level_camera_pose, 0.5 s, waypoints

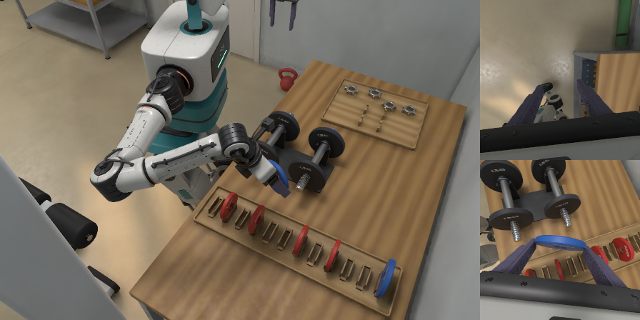R 78 812 625, 39 88 26, 57 0 -82, 103. L 167 830 1474, 0 100 0, 91 0 -41, 75. Base. Camera 988, -1 76 65, 100 1 0
R520703406539588526557500418103 L542707618500600500591500459075 B500500500

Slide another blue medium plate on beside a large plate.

R502705422525588540584500446093 L542708619
